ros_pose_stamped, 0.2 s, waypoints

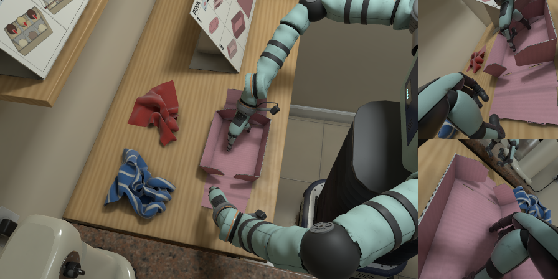R 515 13 11, 1 1 -100, 52 85 1, 58, tips 13 -9 103, 13 85 104, 5 37 62. L 525 255 54, 11 -12 -99, -65 74 -16, 16, tips 13 -18 91, 14 -57 92, 5 -37 62. Base. Camera 384 588 1038, 19 -47 -86, -97 -22 -9
right_pose: {position: {x: 0.5148, y: 0.0129, z: 0.0108}, orientation: {x: 0.271, y: 0.963, z: 0.004, w: 0.002}}
right_gripper: {position: 0.0578}
right_thumb: {thumb_x: 0.0135, thumb_y: -0.0094, thumb_z: 0.1025}
right_index: {index_x: 0.0133, index_y: 0.0853, index_z: 0.1045}
right_middle: {middle_x: 0.0050, middle_y: 0.0367, middle_z: 0.0623}
left_pose: {position: {x: 0.5248, y: 0.2552, z: 0.0541}, orientation: {x: -0.353, y: 0.932, z: -0.075, w: 0.028}}
left_gripper: {position: 0.0160}
left_thumb: {thumb_x: 0.0134, thumb_y: -0.0183, thumb_z: 0.0909}
left_index: {index_x: 0.0142, index_y: -0.0572, index_z: 0.0917}
left_middle: {middle_x: 0.0050, middle_y: -0.0367, middle_z: 0.0623}
base: {forward: 0.0000, left: 0.0000, turn_left: 0.000}

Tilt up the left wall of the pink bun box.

right_pose: {position: {x: 0.5135, y: 0.0120, z: 0.0028}, orientation: {x: 0.270, y: 0.963, z: 0.000, w: 0.001}}
right_gripper: {position: 0.0430}
right_thumb: {thumb_x: 0.0132, thumb_y: -0.0053, thumb_z: 0.1035}
right_index: {index_x: 0.0145, index_y: 0.0735, index_z: 0.1073}
right_middle: {middle_x: 0.0050, middle_y: 0.0367, middle_z: 0.0624}
left_pose: {position: {x: 0.5279, y: 0.2562, z: 0.0172}, orientation: {x: -0.332, y: 0.940, z: -0.072, w: 0.025}}
left_gripper: {position: 0.0125}
left_thumb: {thumb_x: 0.0144, thumb_y: -0.0223, thumb_z: 0.0909}
left_index: {index_x: 0.0138, index_y: -0.0566, index_z: 0.0915}
left_middle: {middle_x: 0.0050, middle_y: -0.0367, middle_z: 0.0624}
base: {forward: 0.0001, left: -0.0001, turn_left: -0.001}
